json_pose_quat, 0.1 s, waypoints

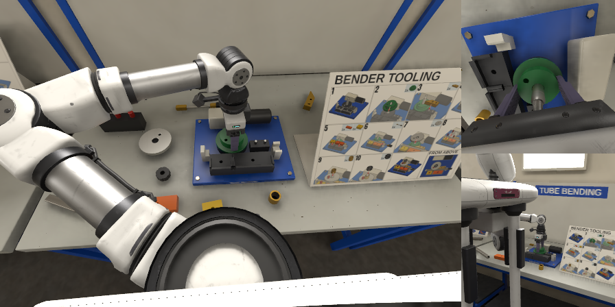R 609 -35 58, 0 0 -100, 100 8 0, 72. Base. Head -4 56. Camera 240 -5 515, 56 -4 -83, -7 -100 0
{"arm": {"position": [0.609, -0.035, 0.058], "rotation": [0.001, -0.680, -0.733, -0.002], "gripper": 0.072}, "base": [0.000, 0.000, 0.000], "head": [-0.069, 0.978]}

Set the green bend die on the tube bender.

{"arm": {"position": [0.609, -0.035, 0.057], "rotation": [0.000, -0.682, -0.731, -0.005], "gripper": 0.085}, "head": [-0.076, 0.970]}
